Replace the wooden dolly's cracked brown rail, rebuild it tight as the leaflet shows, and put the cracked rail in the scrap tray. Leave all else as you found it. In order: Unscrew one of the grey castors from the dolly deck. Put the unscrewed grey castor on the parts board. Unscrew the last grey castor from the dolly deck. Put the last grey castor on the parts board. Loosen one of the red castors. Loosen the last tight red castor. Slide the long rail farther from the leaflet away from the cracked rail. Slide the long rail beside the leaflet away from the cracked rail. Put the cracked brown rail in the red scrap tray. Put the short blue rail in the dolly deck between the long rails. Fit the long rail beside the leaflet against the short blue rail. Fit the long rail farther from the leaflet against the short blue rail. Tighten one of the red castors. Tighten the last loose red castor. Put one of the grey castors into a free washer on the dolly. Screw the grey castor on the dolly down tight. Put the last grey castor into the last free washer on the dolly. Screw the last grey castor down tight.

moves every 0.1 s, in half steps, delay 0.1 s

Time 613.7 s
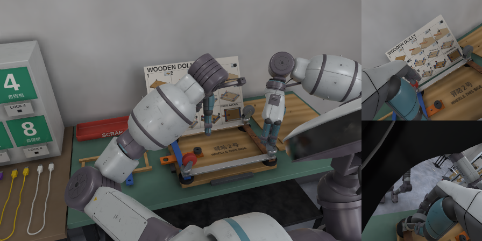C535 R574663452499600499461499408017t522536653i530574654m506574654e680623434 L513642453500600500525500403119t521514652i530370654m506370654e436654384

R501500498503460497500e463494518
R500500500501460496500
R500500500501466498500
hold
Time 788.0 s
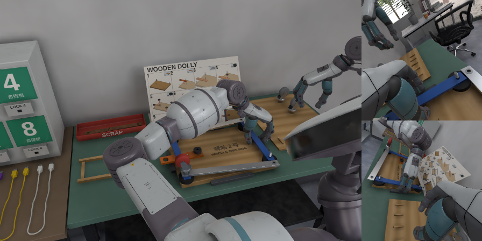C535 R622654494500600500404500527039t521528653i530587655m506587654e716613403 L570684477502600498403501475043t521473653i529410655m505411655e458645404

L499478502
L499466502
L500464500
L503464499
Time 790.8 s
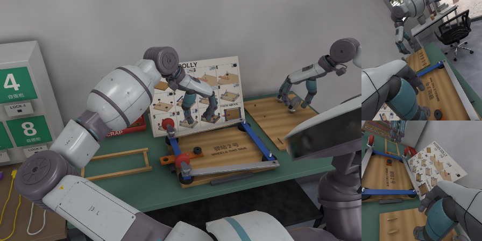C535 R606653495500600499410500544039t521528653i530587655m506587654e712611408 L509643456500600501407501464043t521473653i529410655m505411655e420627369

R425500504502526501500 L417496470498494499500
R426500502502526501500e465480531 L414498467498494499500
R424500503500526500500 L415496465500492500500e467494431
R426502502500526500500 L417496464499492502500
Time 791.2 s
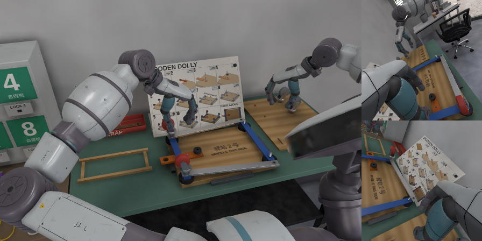C535 R591654496500600500420500560039t521528653i530587655m506587654e705607414 L492642450500600501408500460043t521473653i529410655m505411655e412628356

R426502502502524501500 L417496464497492501500
R424506502502524501500 L415500463498494499500
R424506503502524501500e444476537 L415500465500494500500e476496430
R424506503500522500500 L415502463500492500500
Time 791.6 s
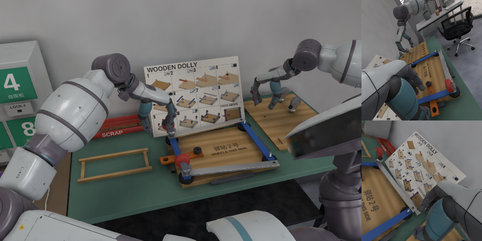C535 R574655497500600499434500575039t521528653i530587655m506587654e693602424 L473642442500600500411501455043t521473653i529410655m505411655e405627338

R425506504503520499500 L417500464499492502500
R425510506502520501500 L418500462497492501500
R425518506502520501500e432486537 L417500464498492499500e488492438
R423520505500518500500 L414502467500492500500
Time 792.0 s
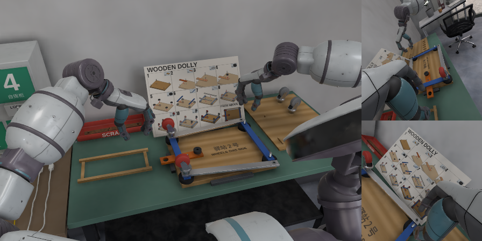C535 R559657498499600500445500584039t521528653i530587655m506587654e680599431 L455642434500600500414500449043t521473653i529410655m505411655e401626324

R422518501501516498500 L410500466500492500500
R425522500500516500500e427492532 L411498462499492502500
R428522503502518501500 L413498463499492502500
R432524504502518501500 L422498467500494500500
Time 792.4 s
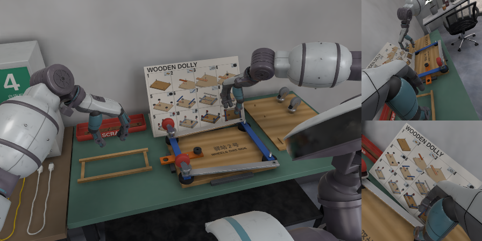C535 R545660498500600499454501589039t521528653i530587655m506587654e669597437 L439642428500600500416500445043t521473653i529410655m505411655e400625315

R437532506502516501500 L450500480
R447542509502514501500
R467556511e457518516
R486562506500504500500 Le500494500
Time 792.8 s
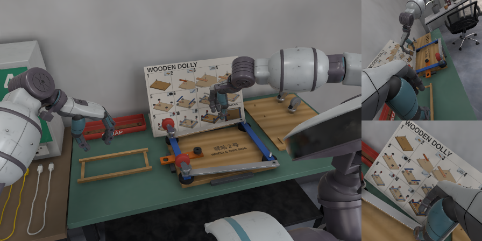C535 R532669500500600500465500594039t521528653i530587655m506587654e653600443 L431642424501600500417501444043t521473653i529410655m505411655e400625309

R497544503
L501496498
hold
hold
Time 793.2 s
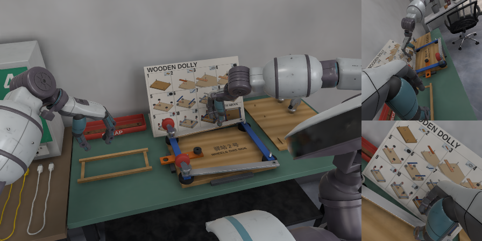C535 R532675500500600500465500594039t521528653i530587655m506587654e651601444 L431642424500600500417500444043t521473653i529410655m505411655e400624308

R502508501
R502516501
R502520501499500502500
R501520503
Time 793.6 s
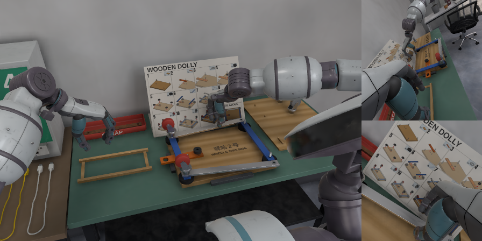C535 R532677500499600500465500594039t521528653i530587655m506587654e652603444 L431642424500600500417500444043t521473653i529410655m505411655e400624308

R501518503499500502500
R501518503
R501520503499500502500
R501520503
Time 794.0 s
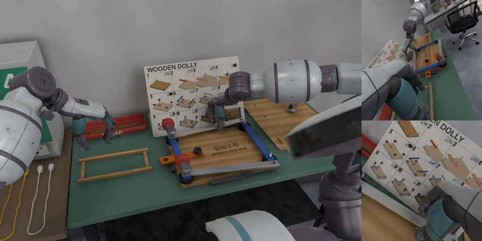C535 R532680501498600499465500594039t521528653i530587655m506587654e652605444 L431642424500600500417500444043t521473653i529410655m505411655e400624308

R499512502
hold
R500500500
hold
Rt500502500i500498500m500499500
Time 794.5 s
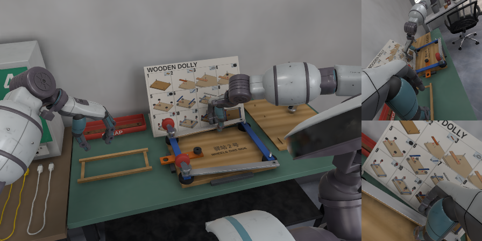C535 R532683501498600499465500594039t521528653i530587655m506587654e652607444 L431642424500600500417500444043t521473653i529410655m505411655e400624308

Rt500505500i500494500m500496500
hold
Rt500504500i500494500m500496500
Rt500503500i500494500m500496500
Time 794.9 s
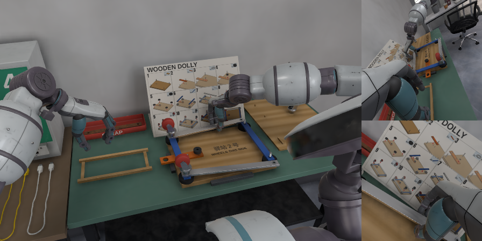C535 R532683501498600499465500594030t521533653i530582655m506584654e652607444 L431642424500600500417500444043t521473653i529410655m505411655e400624308

Rt500503500i500494500m500496500
Rt500503500i500494500m500496500
Rt500499500i500499499m500496500
Ri500499499m500496500
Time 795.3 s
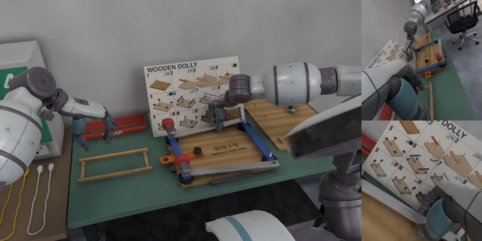C535 R532683501498600499465500594023t522534653i530577655m506578654e652607444 L431642424500600500417500444043t521473653i529410655m505411655e400624308

Rm500496500
Rt500502500m500501500
Rt501512497i500493498m500498499
Rt502523494i500487496m500495498
Rt503528491i499482494m500491496
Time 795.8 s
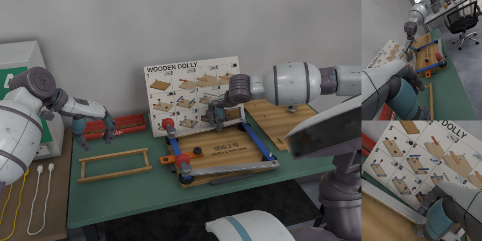C535 R532683501498600499465500594022t522534653i530576654m506577654e652607444 L431642424500600500417500444043t521473653i529410655m505411655e400624308

R498498499
R498496499501500498500m500490496
R498492499i500482494
R498490499501500496500
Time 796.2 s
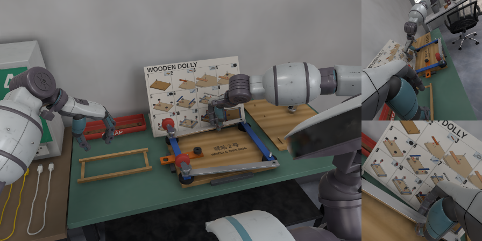C535 R532682501498600499465500594019t521536653i529576654m505576654e652606444 L431642424500600500417500444043t521473653i529410655m505411655e400624308

R498490499502500494500
R498492499502500494500
R499490497502502494500
R499488496502502494500
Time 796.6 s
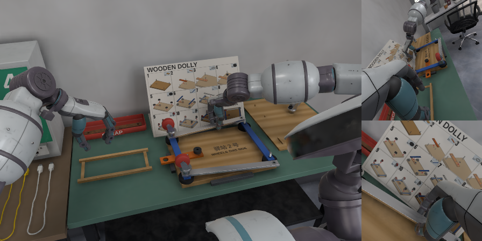C535 R532681501502600500465500594019t522536653i530575654m505576654e650605445 L431642424500600500417500444043t521473653i529410655m505411655e400624308

R500488494504504495500
R500490492502504494500
R500490492502504494500
R500490492501504496500e490482499 Le499500502
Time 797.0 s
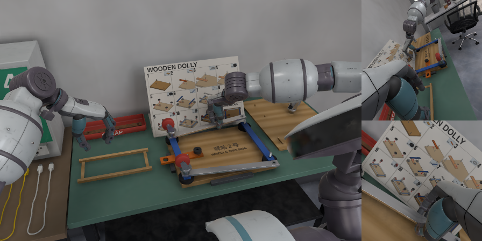C535 R532679500505600502468500595019t521536653i530575654m505576654e649603445 L431642424500600500417500444043t521473653i529410655m505411655e400624308

R500492492501506496500
R501494490
R501494490501506498500
R503498490
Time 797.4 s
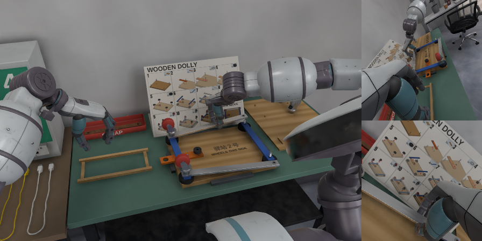C535 R532677499507600502471500596019t521536653i530575654m505576654e647600444 L431642424500600500417500444043t521473653i529410655m505411655e400624308

R502498492500504500500
R502498494500504500500
R500498494
hold
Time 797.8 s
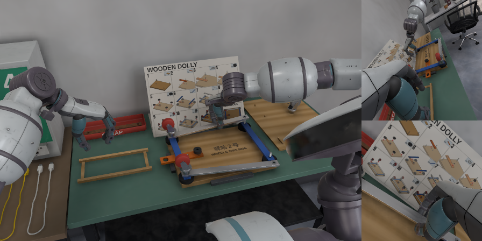C535 R533677497507600502474499597019t522536653i530575654m505576654e647600444 L431642424500600500417500444043t521473653i529410655m505411655e400624308

R499498497498502499500
hold
hold
R501500498
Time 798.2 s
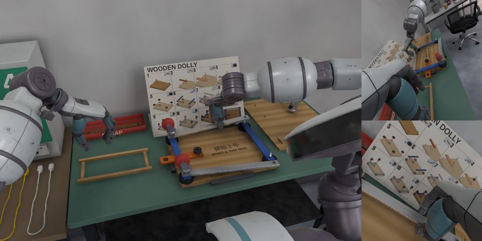C535 R533677496508600502475500597019t521536653i530575654m505576654e647600444 L431642424500600500417500444043t521473653i529410655m505411655e399624308

hold
R503502499499500502500
R502502501
R502504501499500502500t502527491i499482493m501492496
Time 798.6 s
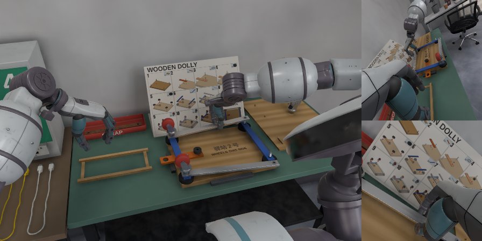C535 R533678496507600502475500597019t522536653i530575654m505576654e648601444 L431642424500600500417500444043t521473653i529410655m505411655e399624308

R502502501499500502500
R502504501499500502500
R502504501499500502500
R502506501499500502500
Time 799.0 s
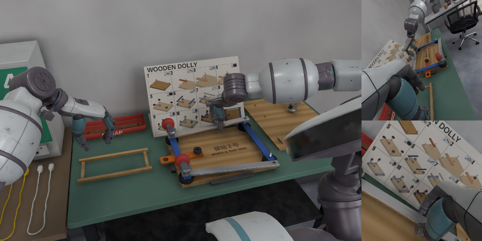C535 R533678496505600501475500597019t521536653i529575654m506576654e649601444 L431642424500600500417500444043t521473653i529410655m505411655e399624308

R502508501499500502500
R502508501499500502500
R502510501
R502512501497500501500
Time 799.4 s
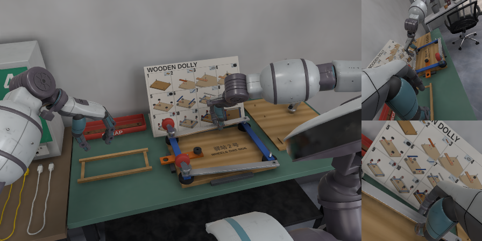C535 R533678496504600501475500597019t521536653i529575654m506576653e649602444 L431642424500600500417500444043t521473653i529410655m505411655e399624308

R503514499497500501500
R503516499499500502500
R503516499499500502500
hold
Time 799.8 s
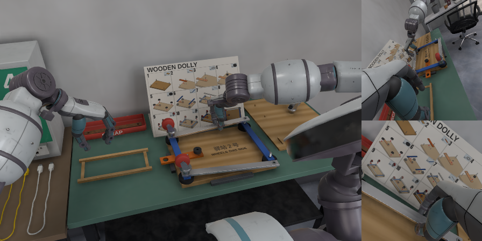C535 R533678496502600501475499597019t521536653i529575654m506576653e650603444 L431642424500600500417500444043t521473653i529410655m505411655e400624308

R502516501
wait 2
R500510500499500497500
R498504499500500494500
R498500499500500492500
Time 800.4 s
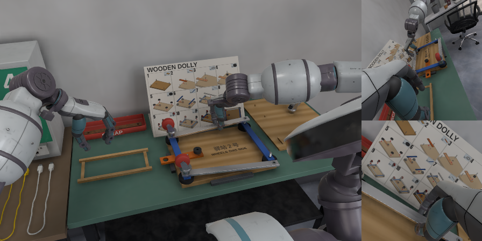C535 R533678496503600501475500597019t521536653i529575654m506576653e650602444 L431642424500600500417500444043t521473653i529410655m505411655e400624308

R498498499e487486500
R502496501501500496500
hold
hold
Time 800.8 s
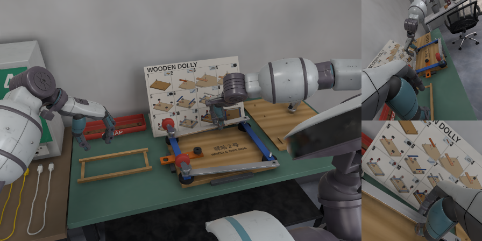C535 R533678496506600502475500597019t521536653i529575654m506576653e648600444 L431642424500600500417500444043t521473653i529410655m505411655e400624308

hold
R502498501
R502498501500498500500
R502500501
R502502501m500493498
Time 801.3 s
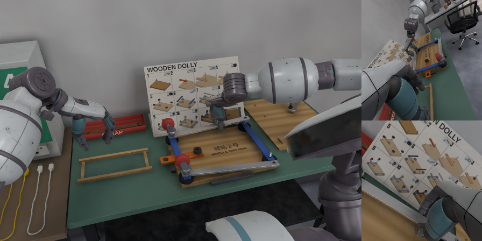C535 R533678496506600502475500597019t521536653i529575654m506576653e648601444 L431642424500600500417500444043t521473653i529410655m505411655e400624308

R502504501499500502500
R502504501
R504502501499500502500
R504502501
